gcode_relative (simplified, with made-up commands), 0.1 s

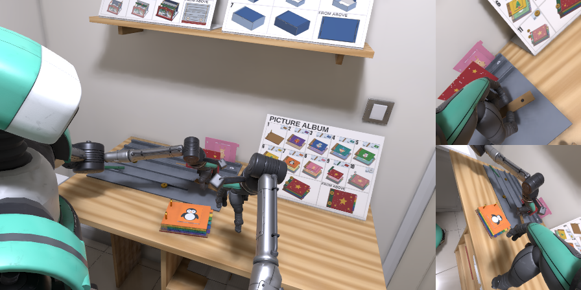R 482 19 167, -1 -2 -100, 6 100 -2, 86, tips 15 -4 124, 24 97 126, 6 97 125, -10 41 66, -21 39 60. L 564 318 38, -1 1 -100, -80 -60 0, 7, tips 18 -31 107, 19 -61 108, 6 -45 63, -10 -41 57, -22 -41 51. Base. Camera 147 -502 679, 42 78 -45, 89 -44 8

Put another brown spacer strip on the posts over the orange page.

T1 G91 G1 X0.0 Y0.0 Z0.0 A0.0 B0.0 C0.0 S85.5
T2 G91 G1 X-12.9 Y-11.5 Z5.5 A-0.3 B-0.1 C-7.3 S0.0
